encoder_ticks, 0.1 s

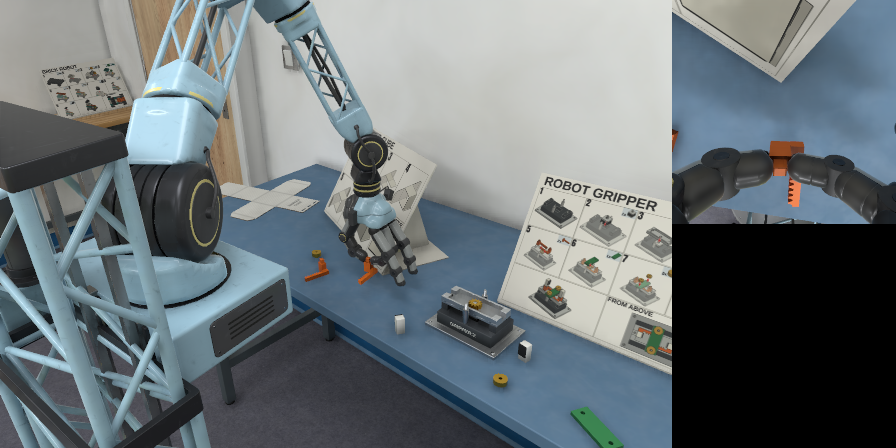R joints -29 44 -27 124 49 25 50, 582 48 71, -1 0 -100, 2 -100 0, 10, tips 0 -20 158, 30 98 175, 0 13 161, -30 103 173. Torso joints 580. Base. Camera -289 -628 717, 67 60 -44, 64 -77 -6
1724,2544,1735,3453,2606,2329,2620,10,0,-20,158,30,98,175,0,13,161,-30,103,173,580,0,0,2048

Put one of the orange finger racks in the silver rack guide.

1777,2522,1744,3450,2520,2339,2481,0,0,-13,154,30,95,176,0,0,153,-30,99,175,580,0,0,2048
